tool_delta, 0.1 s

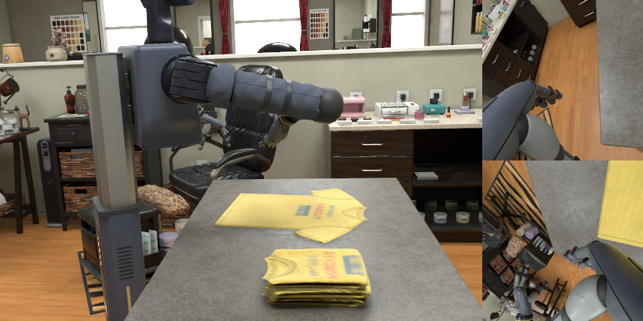R 75 293 1779, -58 -8 81, 4 99 13, 96, tips 15 -12 123, 21 106 124, 4 106 125, -13 107 122, -28 104 102. L -123 404 2021, 0 100 0, -93 0 -38, 96, tips 15 12 123, 21 -106 124, 4 -106 125, -13 -107 122, -28 -104 102. Base. Camera 543, -1 23 97, 100 4 0

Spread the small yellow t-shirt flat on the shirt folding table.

R589482456532551525500t500500500i500500500m500500500r500500500l500500500 L500500500 B500500500
